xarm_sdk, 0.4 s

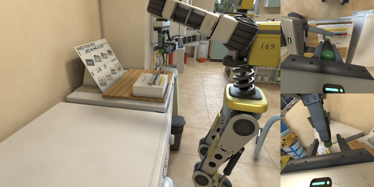R 405 -69 1094, 11 99 -6, 99 -11 0, 60. L 404 -68 1123, 0 0 -100, 11 99 0, 29. Base. Camera 100 948 1277, 36 -85 -39, -92 -39 -1
right.set_servo_cartesian([405.2, -69.0, 1094.4, 178.2, -86.4, 85.6])
right.set_gripper_position(461)
left.set_servo_cartesian([404.0, -68.3, 1122.5, 180.0, 0.0, 173.6])
left.set_gripper_position(224)
base.move(0.0, 0.0, 0.0)

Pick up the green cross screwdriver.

right.set_servo_cartesian([402.2, -90.9, 1095.3, 177.5, -86.4, 86.2])
left.set_servo_cartesian([403.9, -68.2, 1122.9, 180.0, 0.0, 173.6])
left.set_gripper_position(147)
base.move(-0.1, 0.0, 0.0)
